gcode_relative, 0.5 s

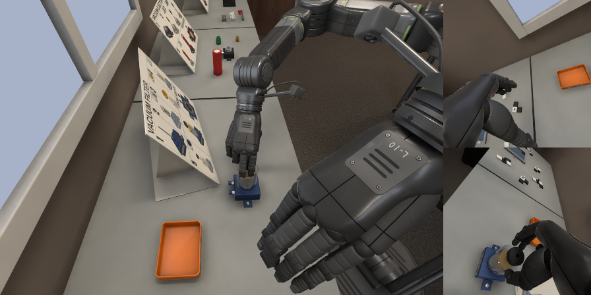R 508 -273 978, -1 -1 -100, 60 80 -1, 44, tips 15 18 124, 24 77 126, 6 77 125, -10 40 66, -22 39 60. L 583 -15 1200, 0 0 -100, -100 0 0, 96, tips 15 12 123, 21 -106 124, 4 -106 125, -13 -107 122, -28 -104 102. Camera 716 47 1457, -26 -62 -74, -91 42 -3

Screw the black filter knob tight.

T1 G91 G1 X0.9 Y0.3 Z1.3 A0.0 B-0.3 C49.2 S44.6
